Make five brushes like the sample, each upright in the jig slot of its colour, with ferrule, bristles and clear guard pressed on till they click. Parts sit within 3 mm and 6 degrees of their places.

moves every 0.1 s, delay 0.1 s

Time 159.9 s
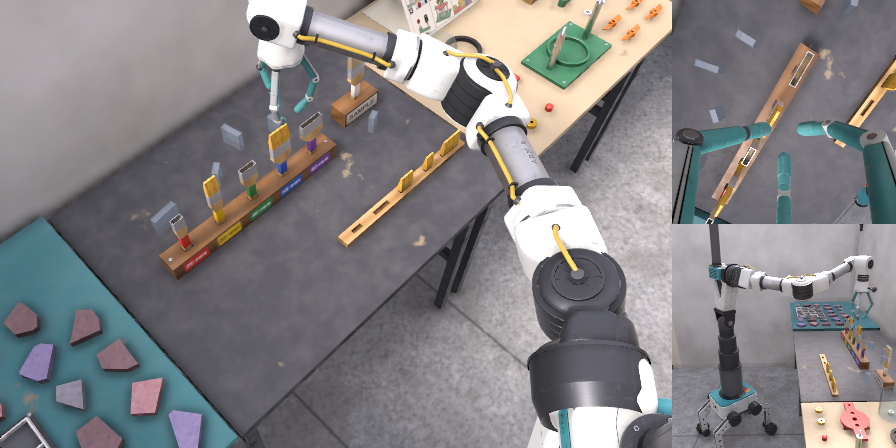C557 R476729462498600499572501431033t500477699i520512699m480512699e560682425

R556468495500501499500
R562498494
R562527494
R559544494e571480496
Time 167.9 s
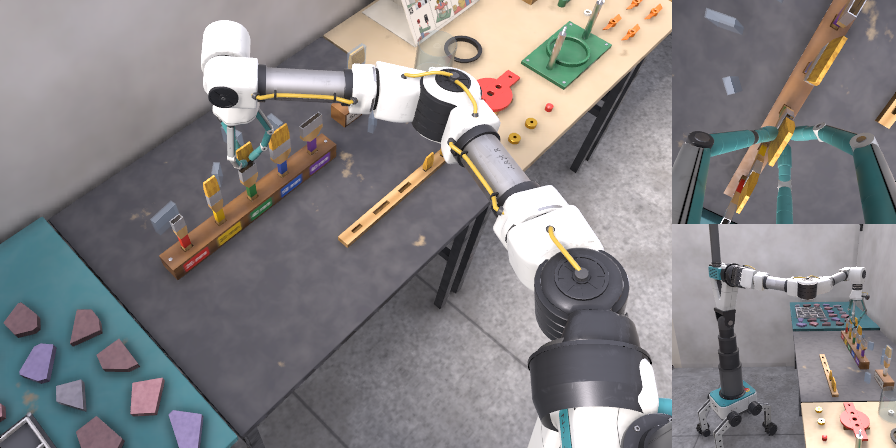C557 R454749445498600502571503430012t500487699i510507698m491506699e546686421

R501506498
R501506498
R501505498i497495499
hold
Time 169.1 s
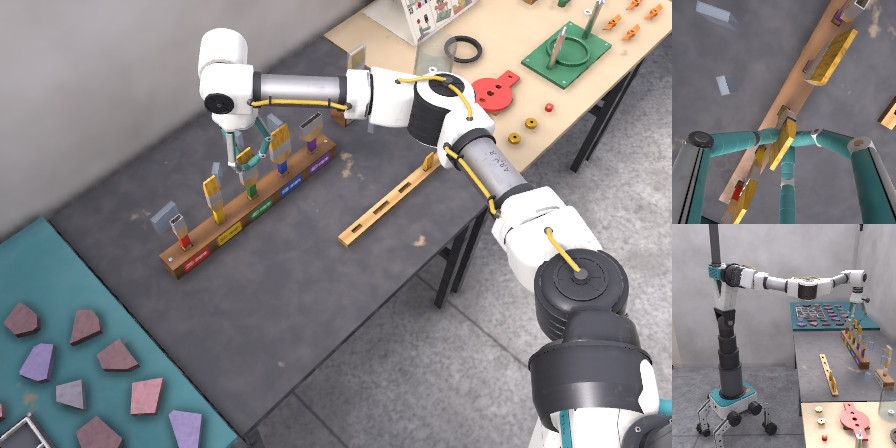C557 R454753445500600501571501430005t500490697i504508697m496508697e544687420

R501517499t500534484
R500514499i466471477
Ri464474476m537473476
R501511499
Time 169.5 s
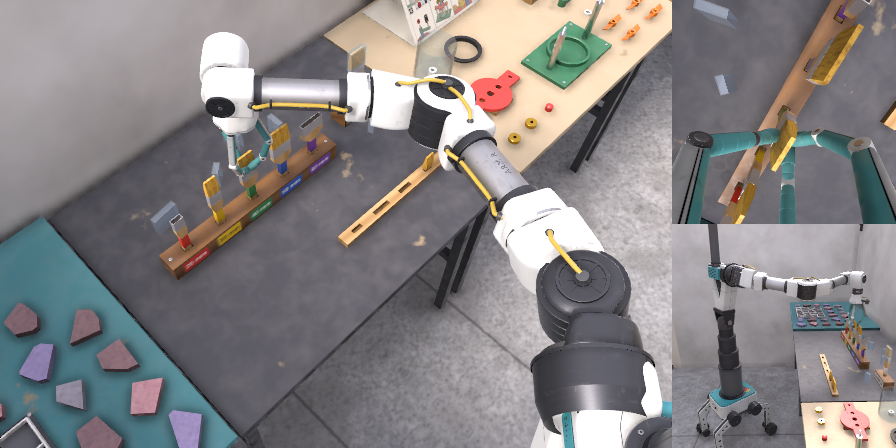C557 R454755445499600501571501430005t500490697i504507697m497508697e544688420

R501504499
R502497499
R502493499
R502491499
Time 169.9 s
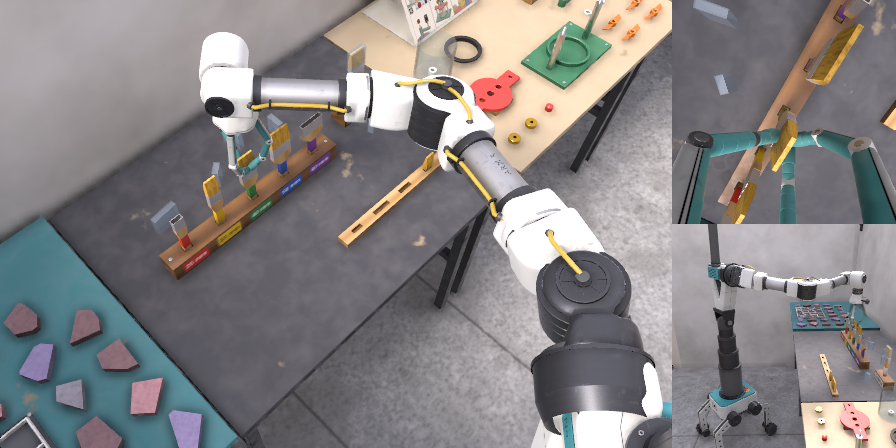C557 R454755445500600501571501430005t500490697i504508697m497508697e543688419

R502491498m537473475
R502492498
hold
hold
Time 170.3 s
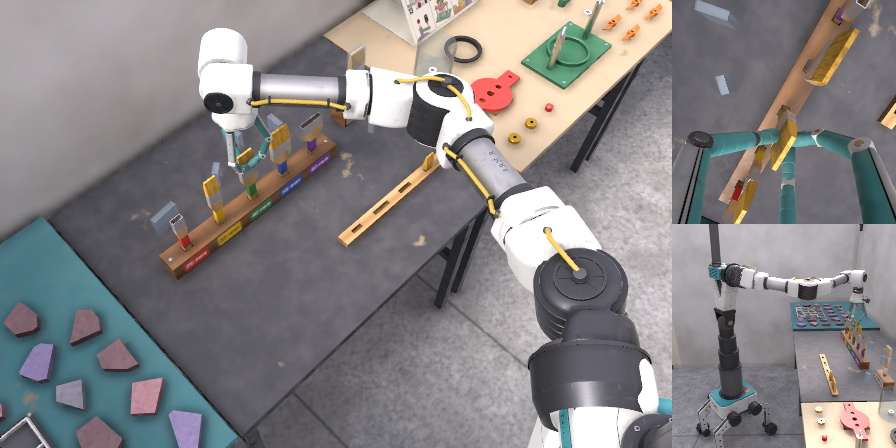C557 R454753445500600500571500430005t500490697i504508697m497508697e544687420

hold
hold
hold
R502498498
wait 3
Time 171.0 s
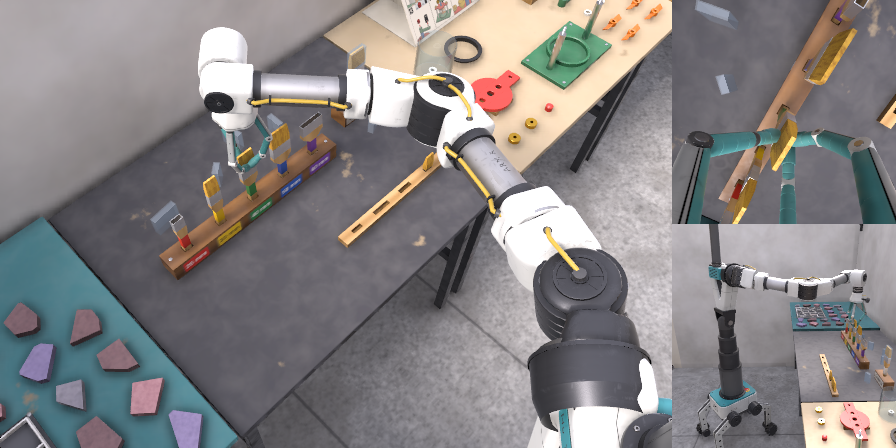C557 R454753445500600501571500430005t500490697i504508697m497508697e544687420

R502502499
R502505499t500526489i472479484m529479483
R502505499t500509497i490493496m510492496
Rt500499500i501500500m499500500
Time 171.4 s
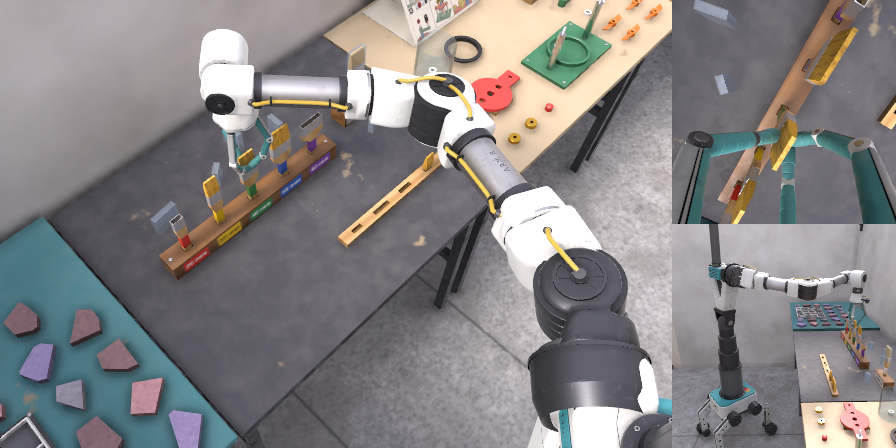C557 R454754445500600501571500430006t500490697i504508697m497508697e544687420

Rt500499500i501500500m499500500
Rt500499500i501501500m499501500
Rt500499500i501501500m499501500
Rt500495500i506503500m493503500
Rt500490501i510502501m489502501
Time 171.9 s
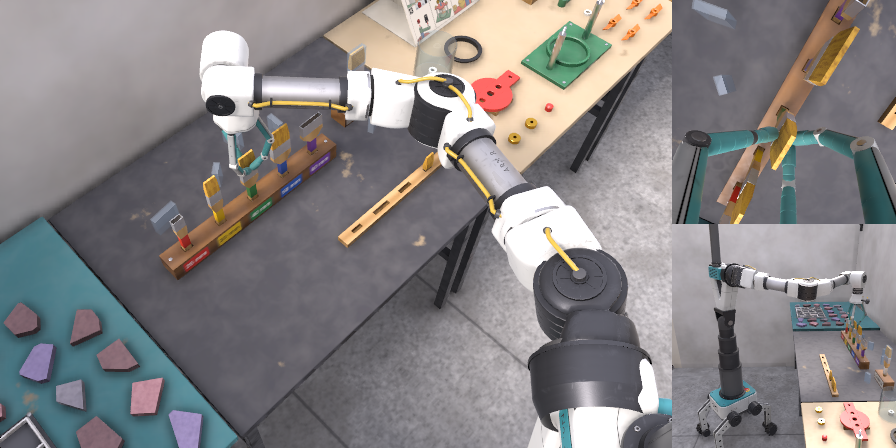C557 R454755445500600501571500430012t500486698i507510698m494510698e545688420

Ri510501501m489501501
Rt500496501i507500501m493500501
R501495498t500499501i505500501m495500501
R502479499
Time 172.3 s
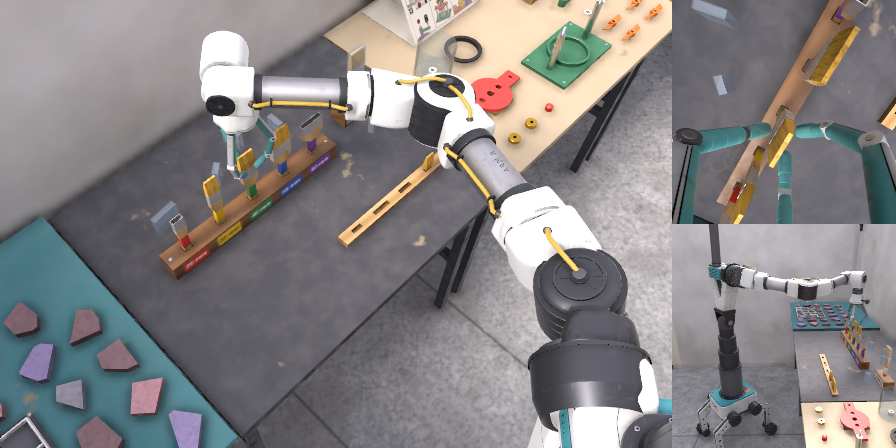C557 R454755445500600501571500430029t500477699i517511698m483511699e544688420

R504459500e497486501
R511439502
R521427504
R532423507
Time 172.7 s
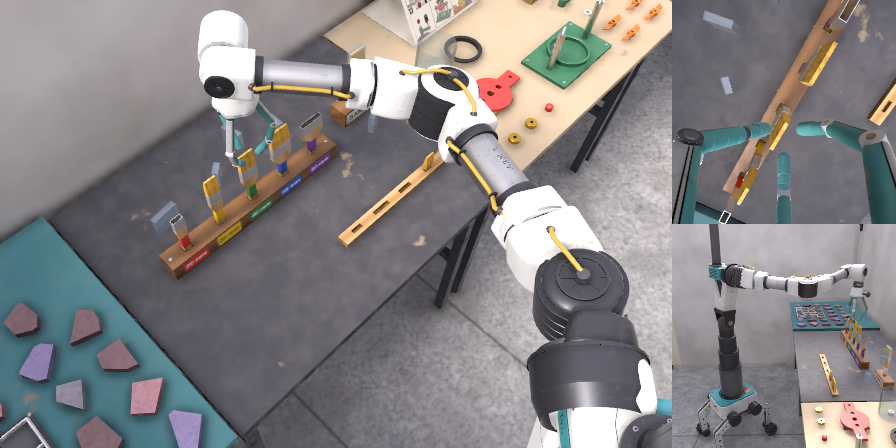C557 R455745445500600501571500430033t500477700i520511699m480511699e545684421

R541425510
R550432511
R558442512
R566466514
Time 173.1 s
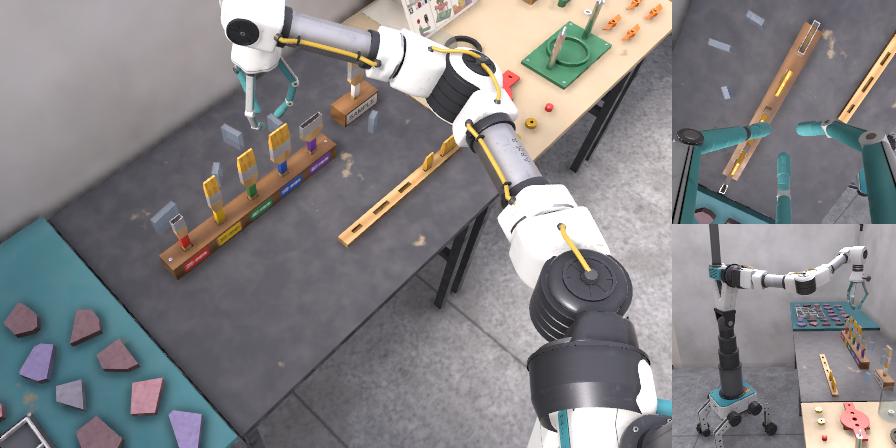C557 R469718449500600501571501430033t500477700i520511699m480511699e552678423

R573492517
R574518518
R573534517
R570544515499500500500
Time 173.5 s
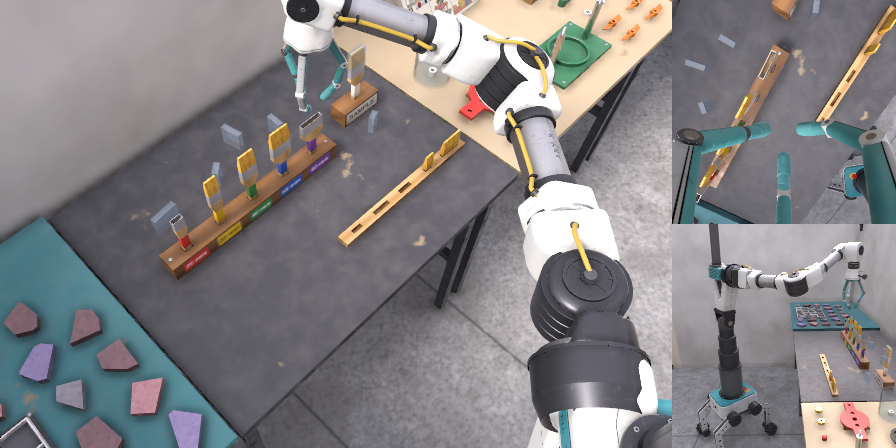C557 R492716455500600501571501430033t500477700i520511699m480511699e572676427

R567548514499500500500
R566550513e566491489
R566551513499500500500e559493487
R567552514
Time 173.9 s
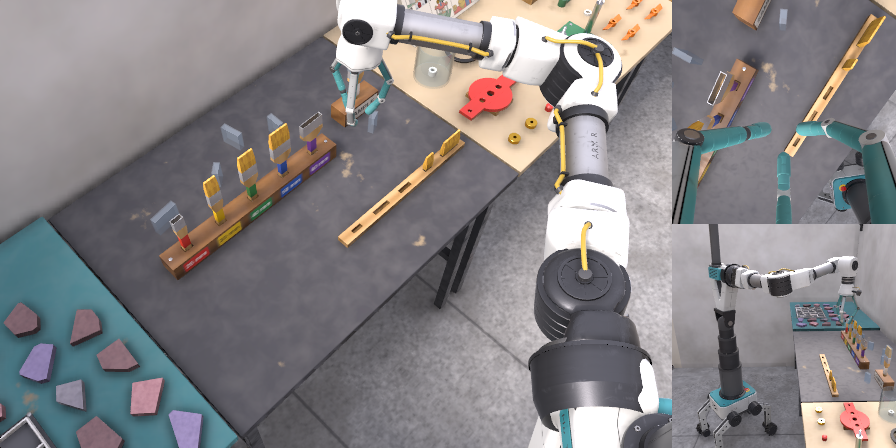C557 R511731460500600500571500430033t500477700i520511699m480511699e597673425

R567553515
R567553516
R565552517
R563552516e530497486
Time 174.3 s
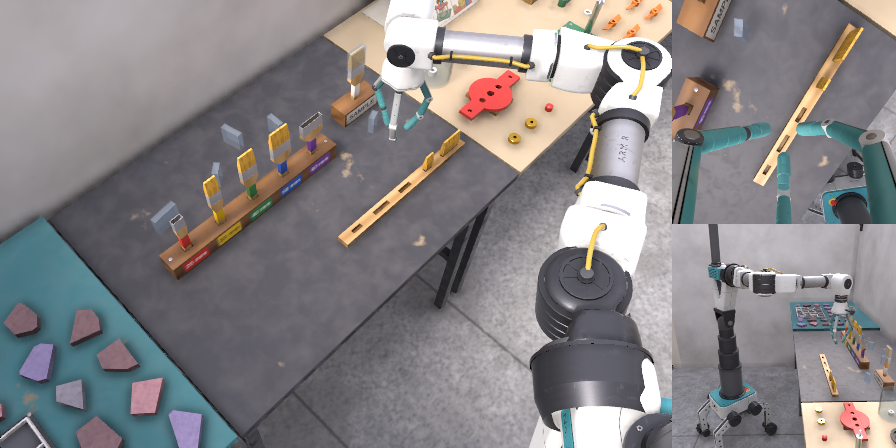C557 R535751466500600500571500430033t500477700i520511699m480511699e614670420

R558551514e524500488
R546548510e514503493
R533543506
R518529502500500500500
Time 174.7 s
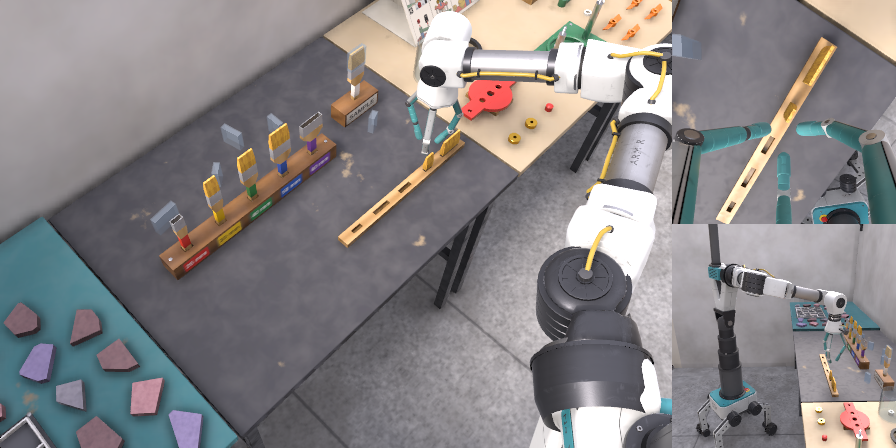C557 R553767471500600499571500430033t500477700i520511699m480511699e624669415

hold
hold
hold
hold
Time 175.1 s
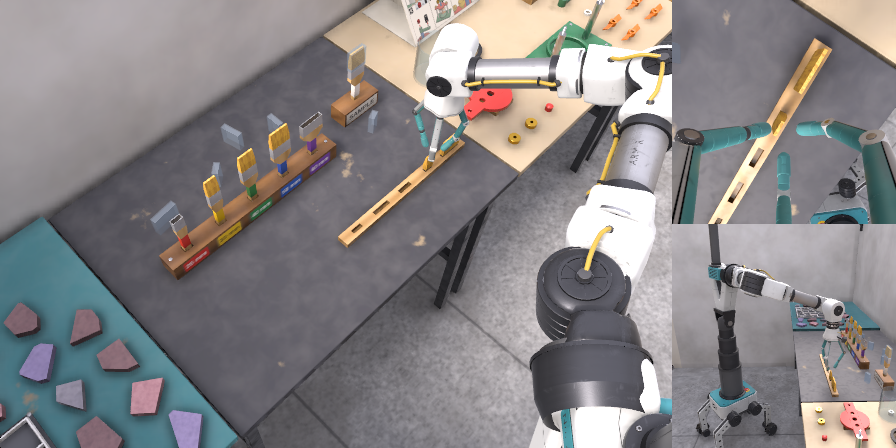C557 R556773471500600499571500430033t500477700i520511699m480511699e624669415

hold
hold
R499499499
hold
hold
R499499498
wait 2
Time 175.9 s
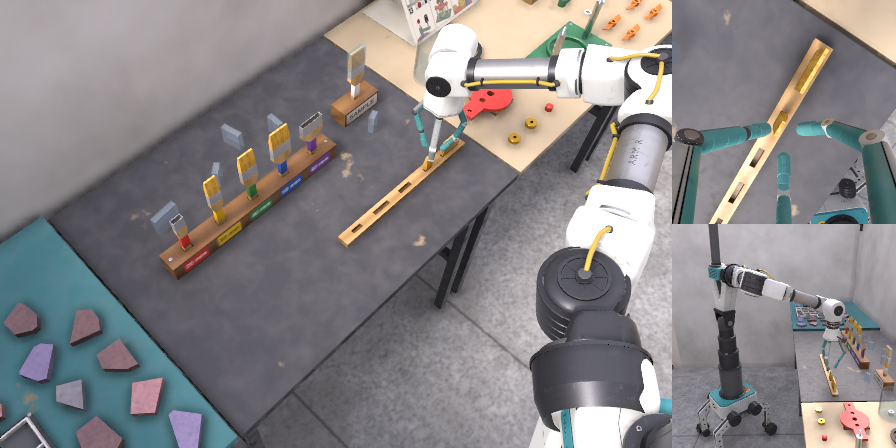C557 R556773472500600499571500430033t500477700i520511699m480511699e624669415

hold
R500510499
R500520499
R500527500500499501500
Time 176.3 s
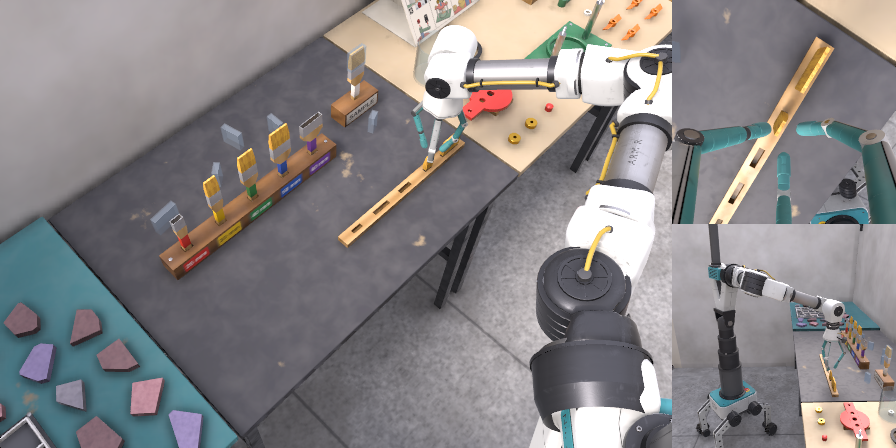C557 R555774471500600499571500430033t500477700i520511699m480511699e624669415

R500527500
R500523499
R500519498
R500514498500500500500
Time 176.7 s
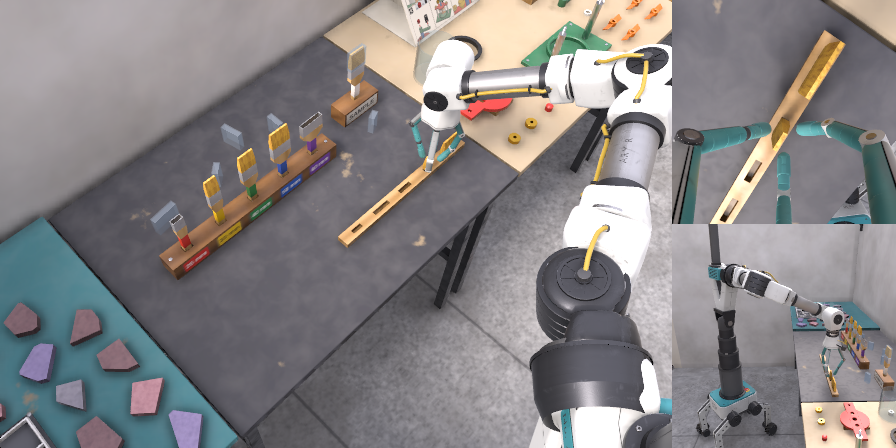C557 R555783472499600499572500431033t500477700i520511699m480511699e621670417

R500511498
R500506499
hold
hold
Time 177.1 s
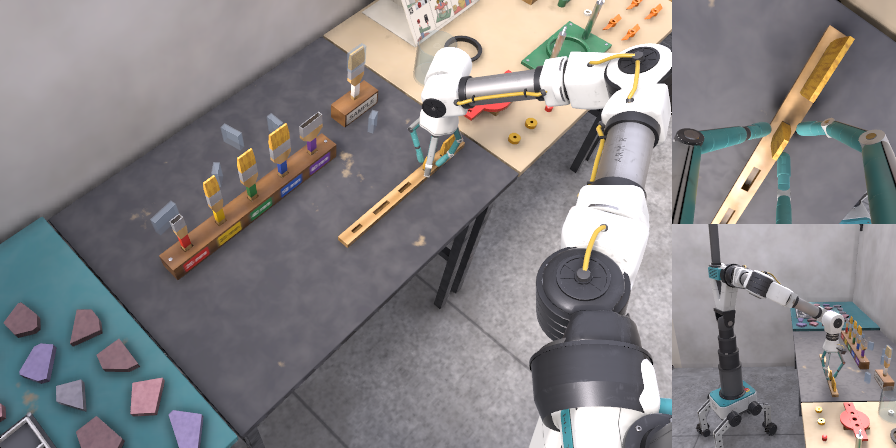C557 R555788472499600499572500431033t500477700i520511699m480511699e619671418

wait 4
Rt500503500i498499500m502499500
Rt500505500i496498500m504498500
Rt500505500
Rt500505500i496498500m504498500
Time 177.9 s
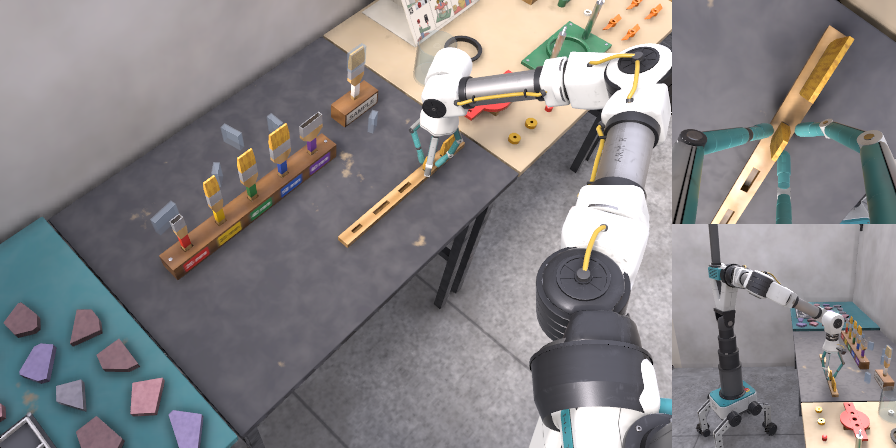C557 R555788472499600499572500431026t500481700i517510699m483510699e619671418

Rt500505500i496498500m504498500
Rt500505500i496498500m504498500
Rt500505500i496498500m504498500
Rt500500499i500499500m504498500
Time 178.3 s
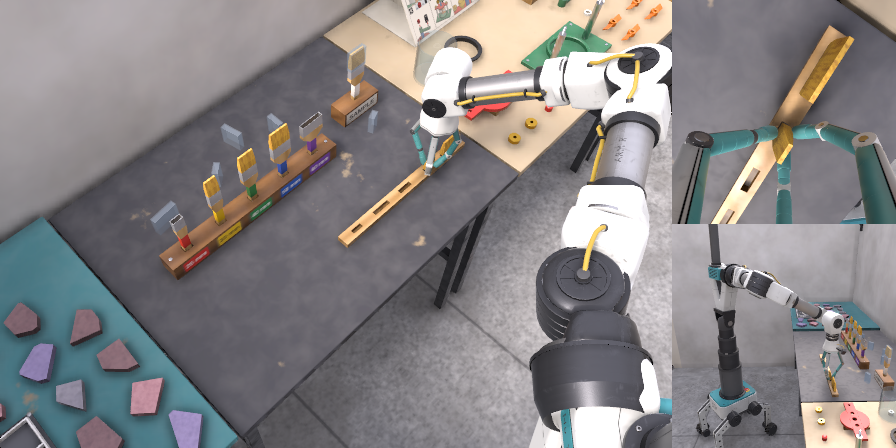C557 R555788472499600499572500431017t500486700i513508699m487508699e619671418

Rt500503499i498498499m502498499
R501498499t500507497i493495497m506496497
R501496499
R501491498t500507498i494496498m505496498e501504500
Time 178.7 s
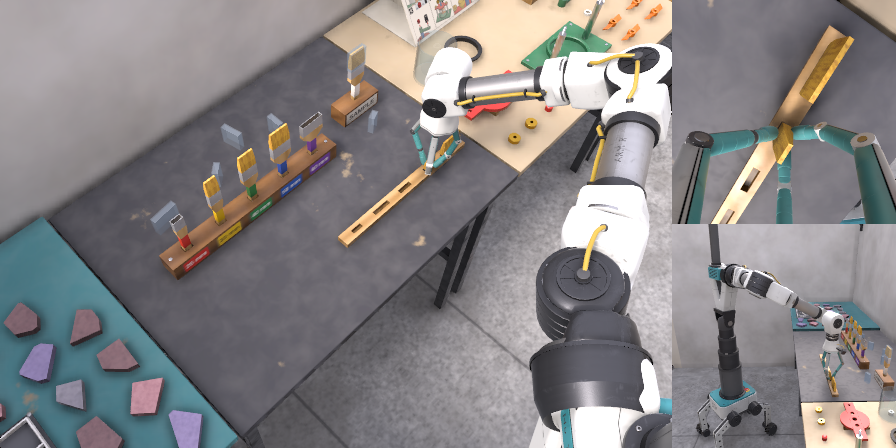C557 R555788472499600499572500431014t500487699i511507699m489507699e619671418

R501486498t500506499i496496499
R501478498i497496499m503495499
R500472498
R492464496t500506498i496496498m504496498
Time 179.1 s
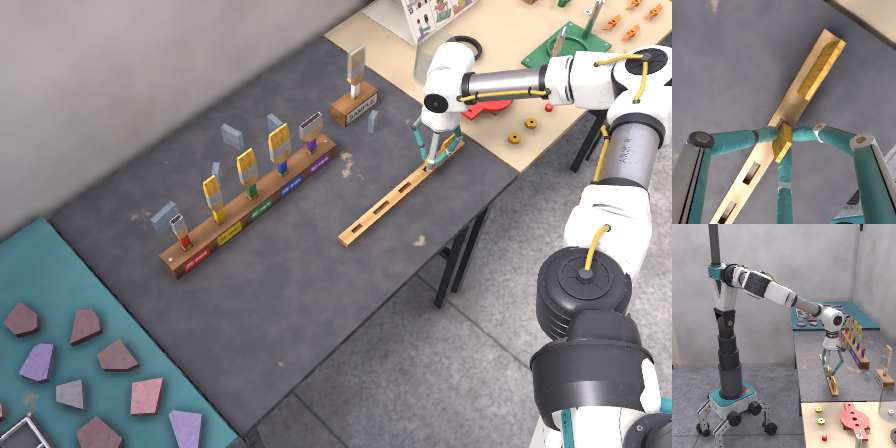C557 R556783471499600499572500431013t500487700i510507699m489507699e621671417

R482460491
R464459484
R449462477500500500500e482504509
R437466472e473508513
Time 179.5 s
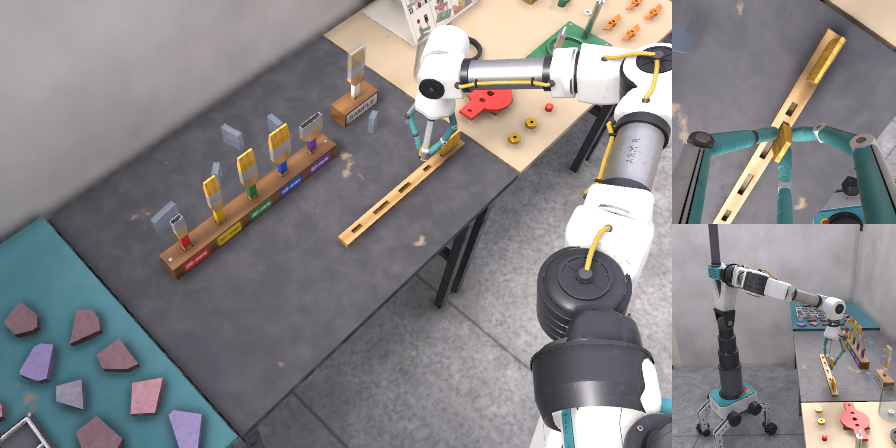C557 R549771469499600499572500431012t500487700i510507699m490507698e622669416

R432470469
R430473468501500500500
R430475467
R430475466
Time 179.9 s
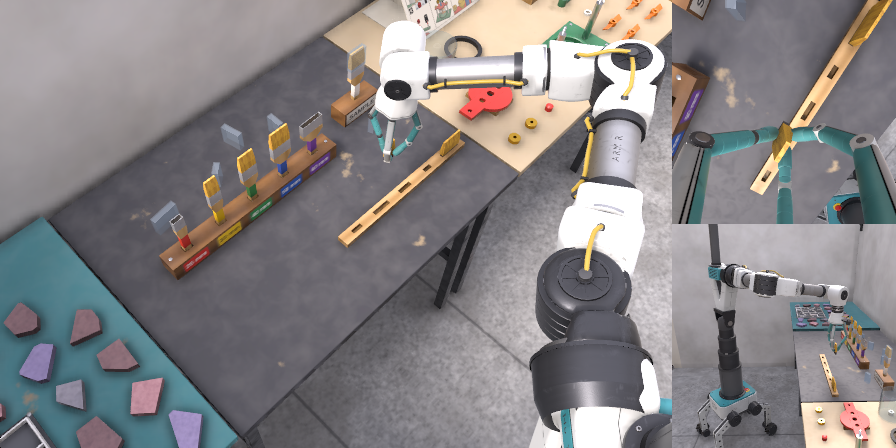C557 R527761459499600500572501431012t500487700i510507699m490507698e613671420

R431474465500500501500
R431473466
R432472468
R431472469
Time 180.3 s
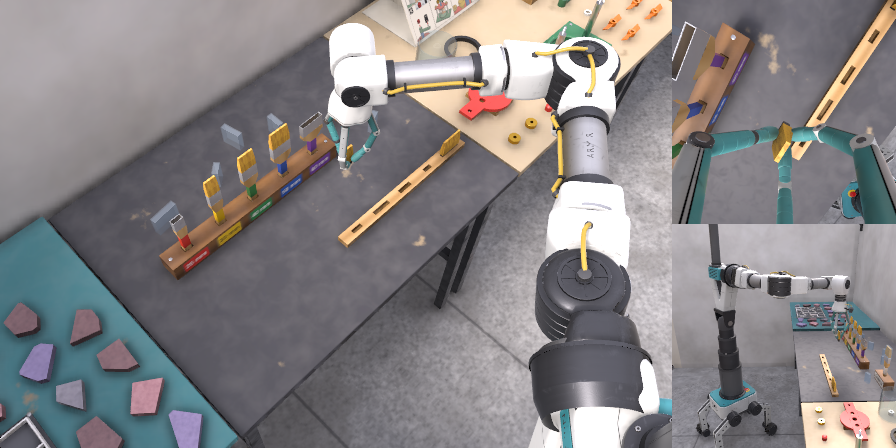C557 R504753448499600500572501431012t500487700i510507699m490507698e598674425

R431472469501501501500
R431473468
R433473467e435506498
R433475467501500501500e433502494
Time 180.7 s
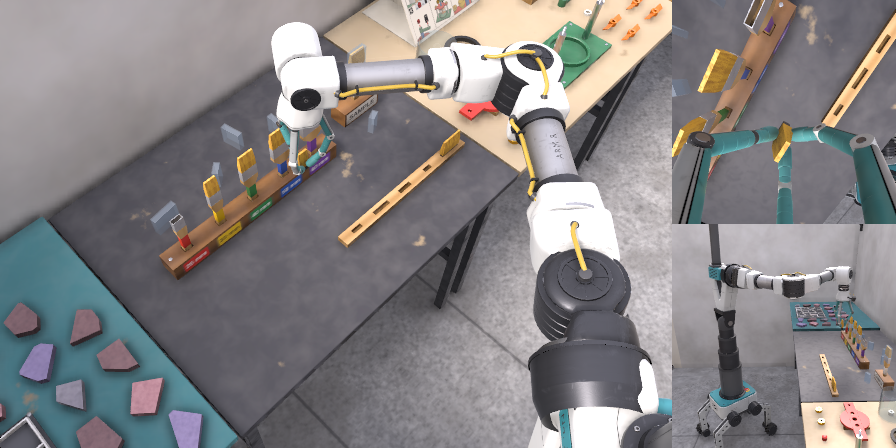C557 R484746440498600500571502430012t500487700i510507699m490507698e577678427

R431477467e432500489
R430483468
R429490468501500501500
R429498467
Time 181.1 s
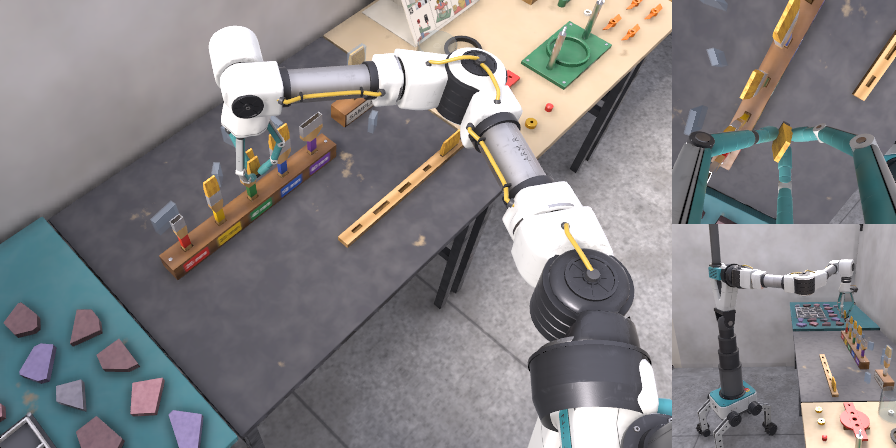C557 R458738428498600501571502430012t500487700i510507699m490507698e555678424

R429504466
R432510467502500501500
R436514470
R449520476i498495499m503496499
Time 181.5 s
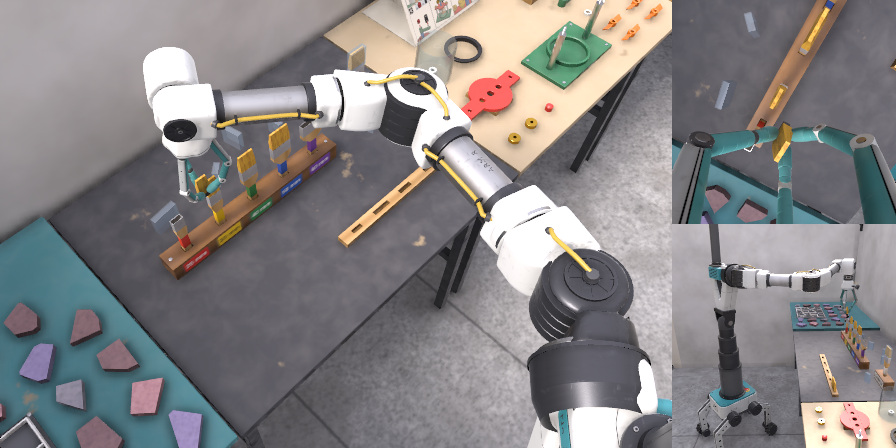C557 R434740418498600502571503430012t500487700i510507698m490507698e531680414

R463522482
R480518490
hold
hold
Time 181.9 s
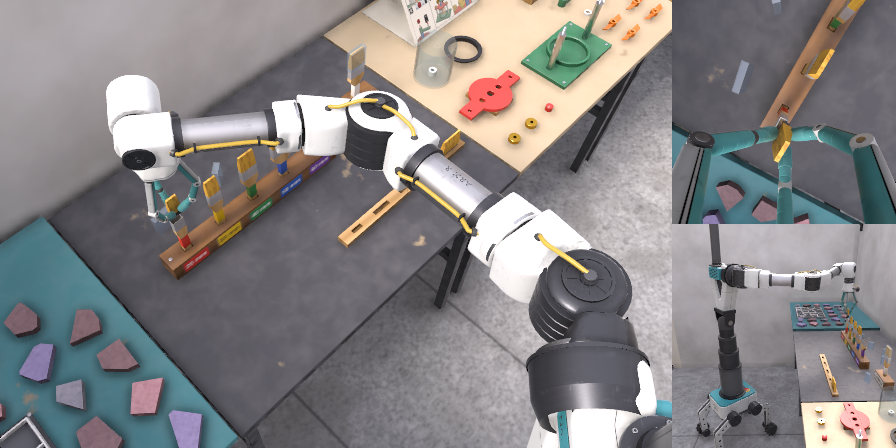C557 R422747412498600503571504430012t500487700i510507699m490507698e518683405

hold
R502498498500500501500
hold
hold
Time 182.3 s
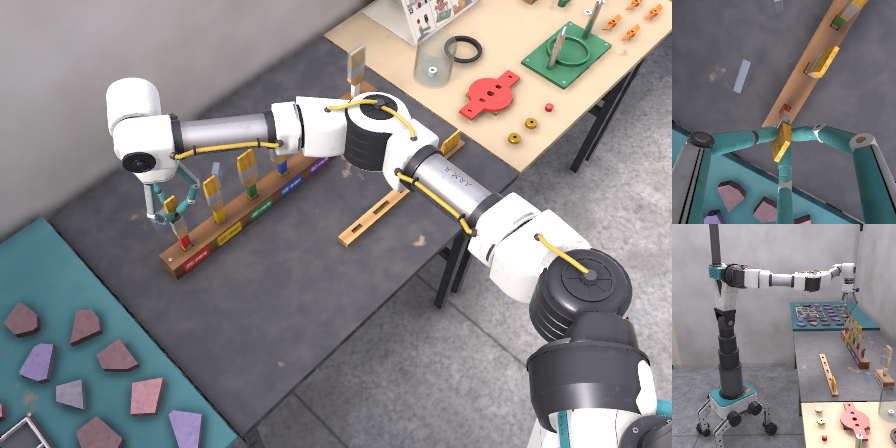C557 R422748412497600503571504430012t500487700i510507699m490507698e517683404

R501499499
R500499499499500499500
R498500499498500496500
R498501499497499496500
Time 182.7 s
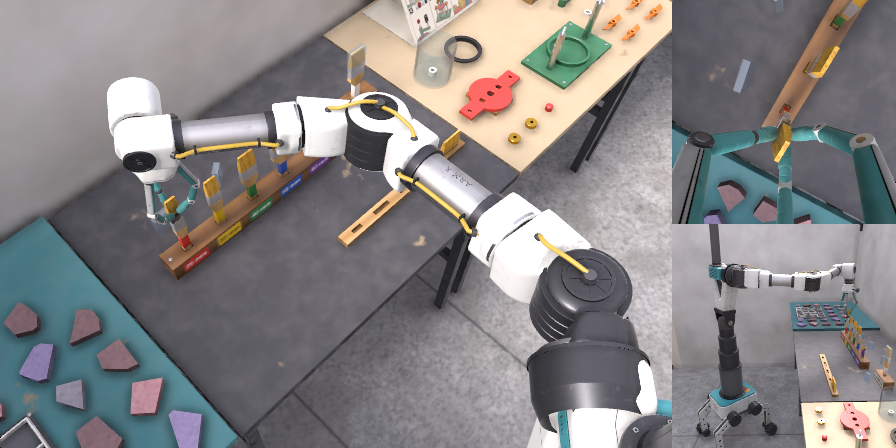C557 R422748412497600502571504430012t500487700i510507699m490507698e517683405

R499505498e487497490
R501507498e493500495
R502507498
R502507498t500507498i497496499m502495499
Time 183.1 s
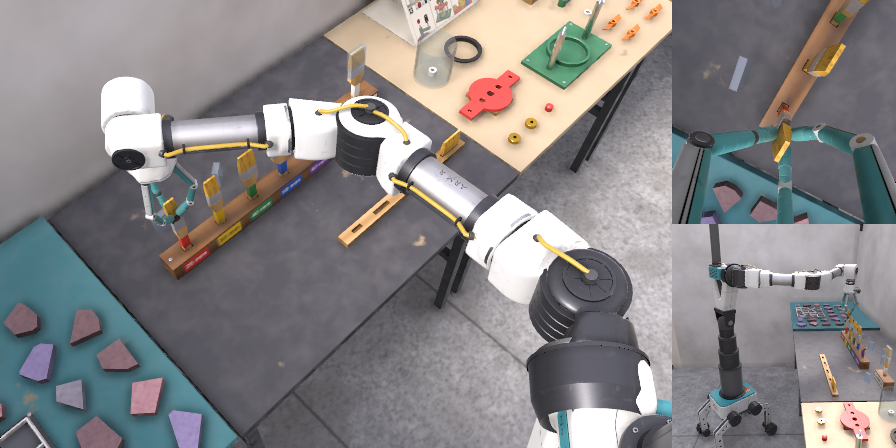C557 R421750412500600500572499431012t500487700i510507699m490507698e514682402

R501506498
R500504499
hold
hold
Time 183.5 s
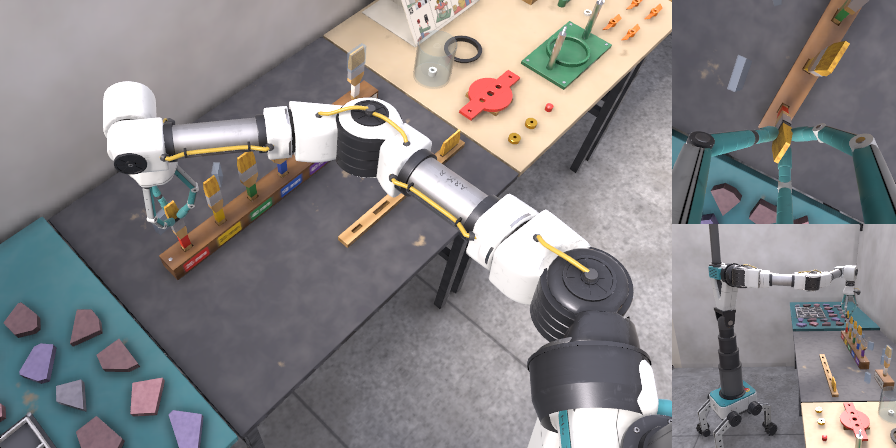C557 R421752412500600500572500431012t500487700i510507699m490507699e514683402

hold
hold
R501502499t500516494i487490494m513489494
R501504499t500528488i472481485m528480485
R501508499t500538481i461474475m540473475
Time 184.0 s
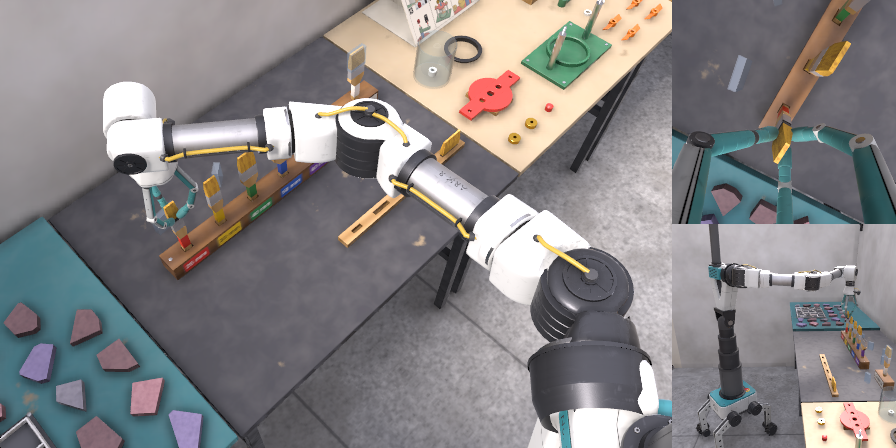C557 R421752412500600500572500431011t500487699i509507698m491507698e514683401

R502512498t500538481i467474478m535473477
R502516498t500538481i468472478m535472476
R502518499t500536482m534471476
R502517500i469471479m534470477
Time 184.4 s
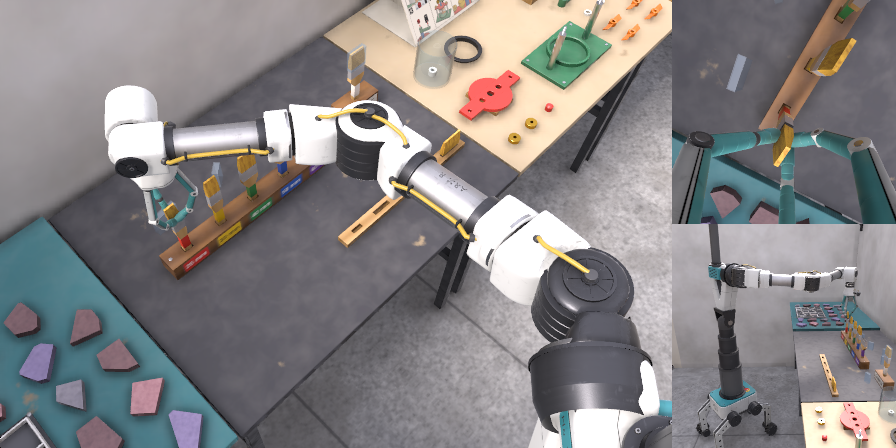C557 R421754412500600500572500431005t500490698i503508696m496507697e514684401

R501515500
Rt500535484i465474477m537474476
R501511500
R502504500
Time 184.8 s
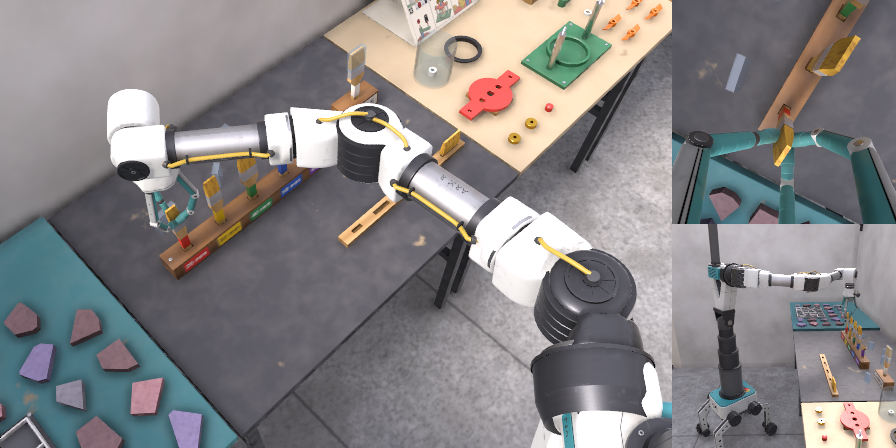C557 R421756412499600500572500431005t500490697i503507696m496507697e514685401

R502497499
R502493499
R502490498
R502490498
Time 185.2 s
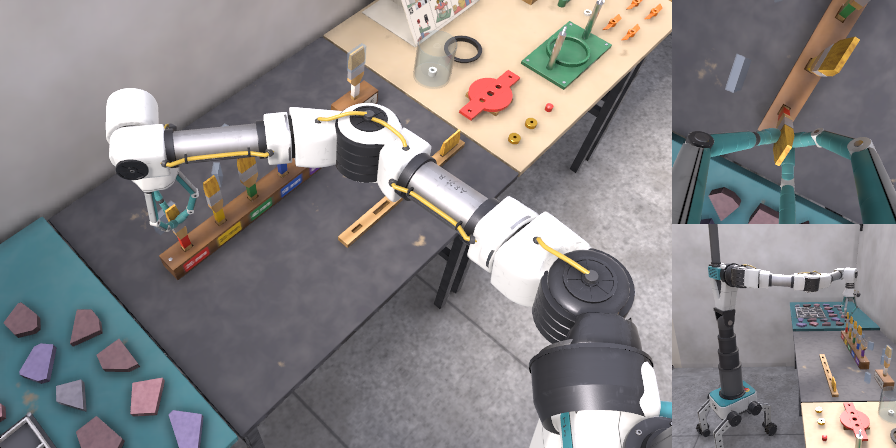C557 R421755412500600500572500431005t500490697i503508696m496508697e514685401

hold
R502495498
hold
hold
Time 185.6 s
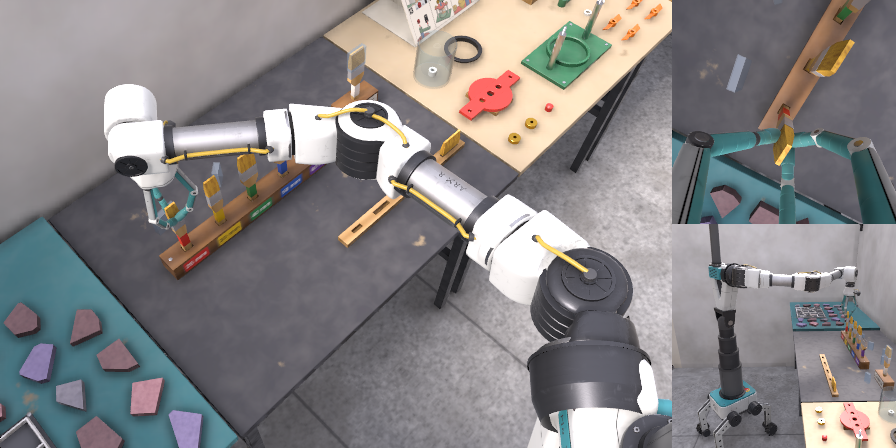C557 R421753412500600500572500431005t500490697i503508696m496508697e514684401

hold
hold
R503498498
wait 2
R503498499
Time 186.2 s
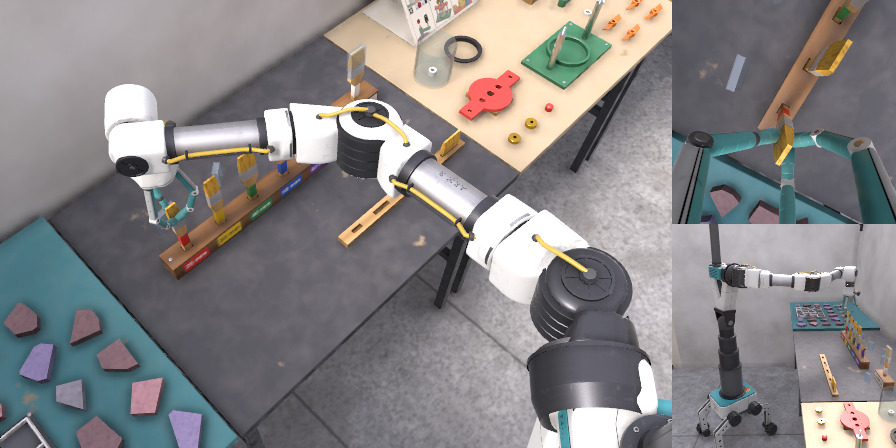C557 R421753412500600500572500431005t500490697i503508696m496508697e514684402

hold
R502498499
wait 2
R501502499
R501506499t500530487i469477481m532477481
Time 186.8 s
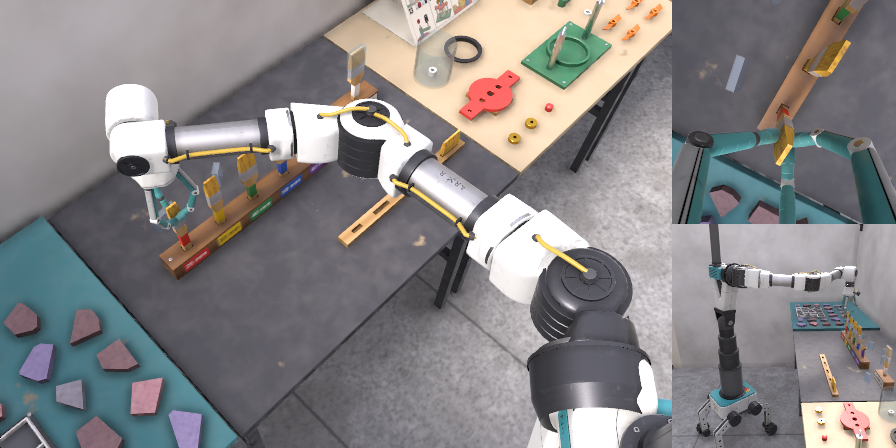C557 R422753412500600500572500431005t500490697i503508696m496508697e515684402

R502507499t500513495i486490493m514490493
Rt500499500i500500501m500500501
R502500499t500499500i501500500m499500500
Rt500499500i501501500m499501500
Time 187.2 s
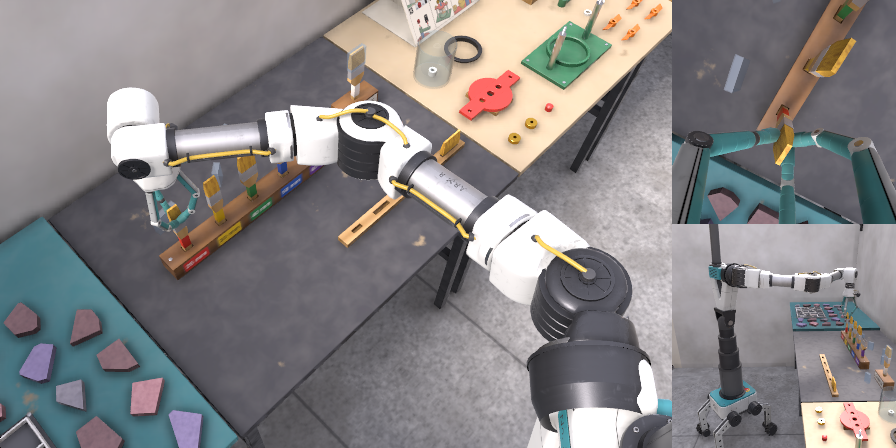C557 R422755412500600500572500431007t500489698i504508697m495508697e515685402

Rt500499499i501501499m499501499
Rt500496500i504502500m496502500
Rt500491501i510502501m491502501
Rt500491502i511502502m490502502
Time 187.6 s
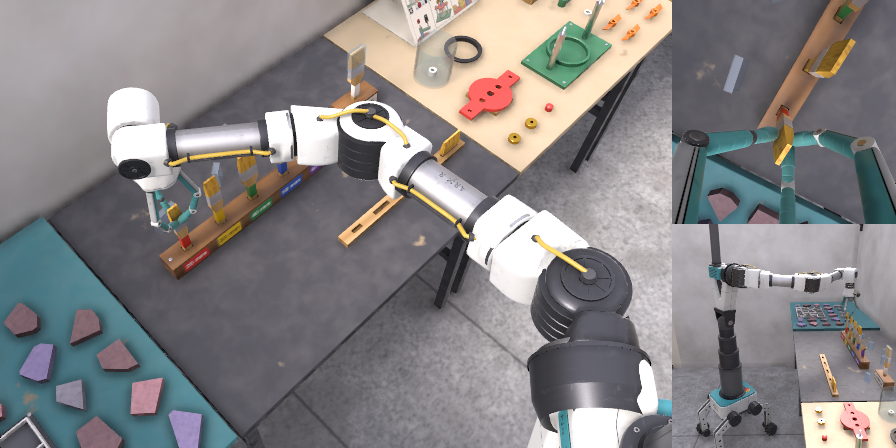C557 R422755412500600500572500431013t500486697i506510697m493510697e515685402

Rt500496502i509501502m492501502
R501497499t500498501i506501501m494501501
R501483499i504500501
R501464499500501500500
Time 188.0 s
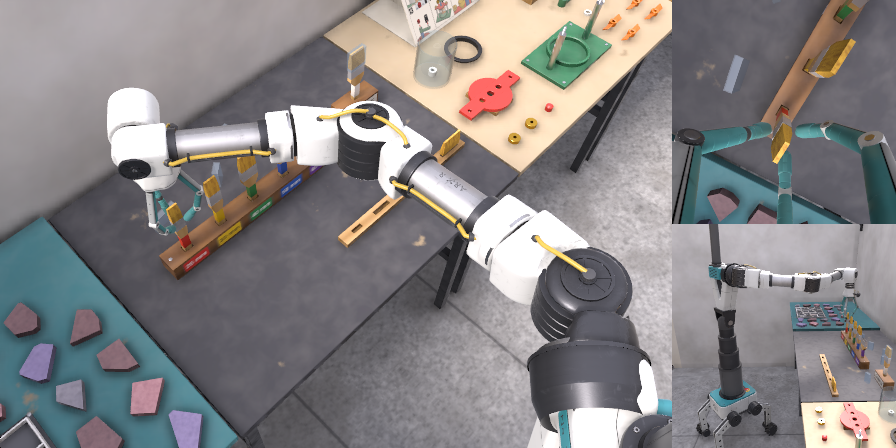C557 R422755412500600500572500431030t500478700i518512699m482511699e515685402

R501441499500510500500e493475496
R504428499500522500500e493469496
R519434507501531500500e508474508
R539450517501536500500e531484524
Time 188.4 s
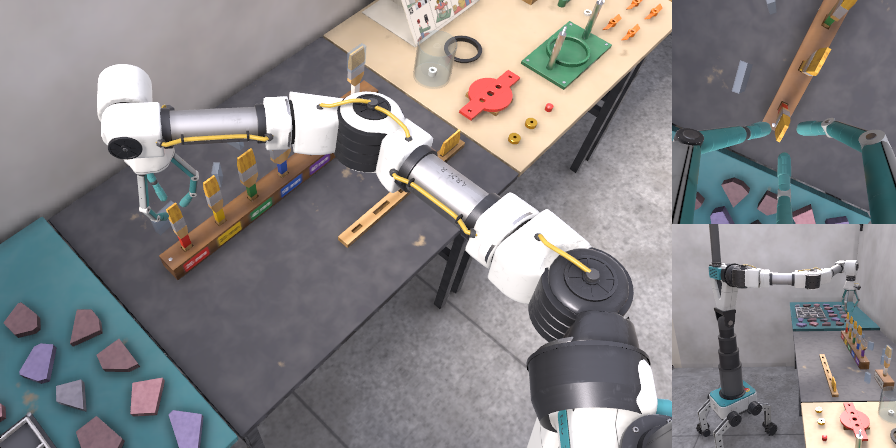C557 R422744413500600500568500427034t500477700i520512700m480512699e514679402

R560471528500538500500
R572486534500539500500
R576494535499539500500
R576497535500539500500
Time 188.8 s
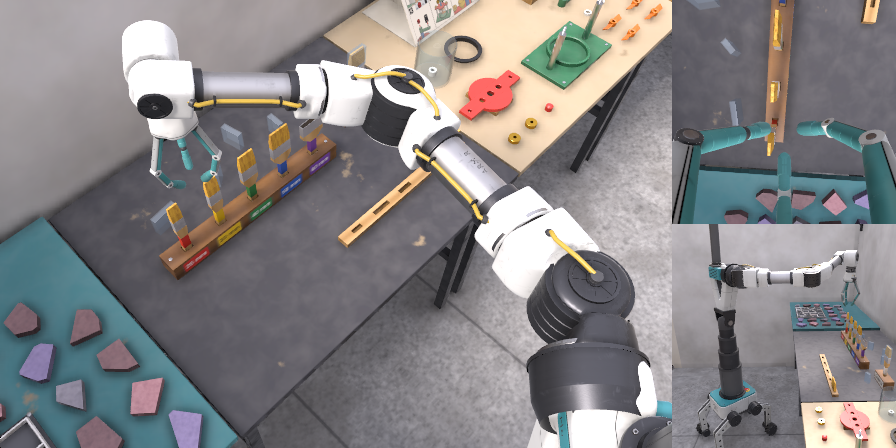C557 R434728419499600501534501406034t500477700i520512700m480512699e528675413

R576498535499538500500
R576498535500538499500
R577498535499539499500
R576497535500539499500
